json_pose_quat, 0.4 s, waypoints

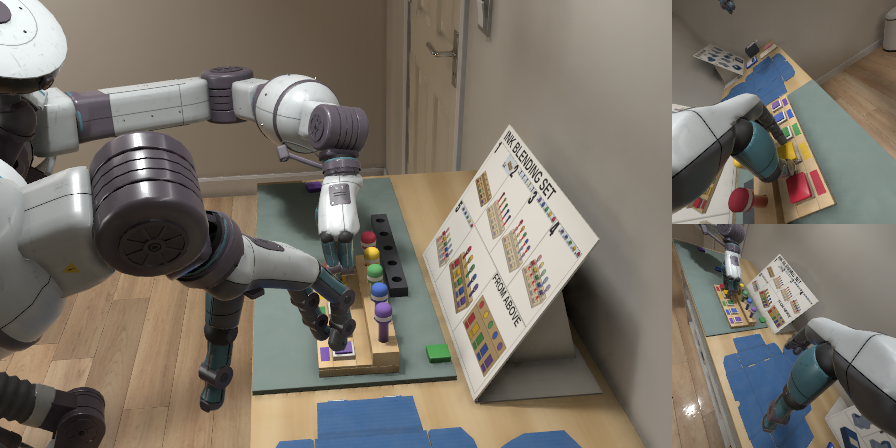R 499 -637 291, 0 0 -100, 87 50 0, 119, tips 21 -14 152, 30 130 154, 6 130 155. L 665 -151 66, -1 -3 -100, 12 99 -3, 17, tips 21 -30 154, 23 -81 155, 8 -54 90. Base. Camera 443 -1235 763, 18 86 -48, 98 -22 -3
{"right": {"position": [0.499, -0.637, 0.291], "rotation": [0.000, 0.501, 0.866, -0.001], "gripper": 0.119, "thumb": [0.021, -0.014, 0.152], "index": [0.030, 0.130, 0.154], "middle": [0.006, 0.130, 0.155]}, "left": {"position": [0.665, -0.151, 0.066], "rotation": [0.002, -0.062, -0.998, 0.013], "gripper": 0.017, "thumb": [0.021, -0.030, 0.154], "index": [0.023, -0.081, 0.155], "middle": [0.008, -0.054, 0.090]}, "base": [0.000, 0.000, 0.000]}

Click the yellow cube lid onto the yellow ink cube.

{"right": {"thumb": [0.021, -0.013, 0.152]}, "left": {"position": [0.664, -0.152, 0.057], "gripper": 0.013, "thumb": [0.021, -0.033, 0.152], "index": [0.023, -0.079, 0.154]}}
